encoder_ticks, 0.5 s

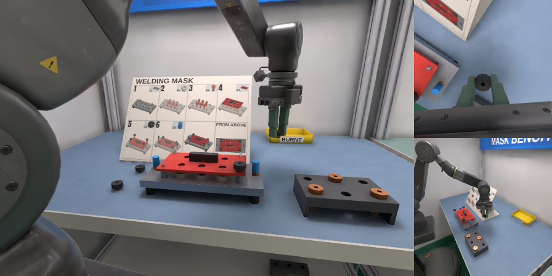R joints 18 44 74 0 62 -66, 571 -235 120, 0 0 -100, 74 -67 0, 25. Torso joints 477. Base. Camera -9 -212 265, 92 28 -28, 28 -96 -2
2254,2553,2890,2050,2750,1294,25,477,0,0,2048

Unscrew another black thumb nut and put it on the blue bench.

2287,2678,2790,2046,2725,1899,0,477,0,0,2048
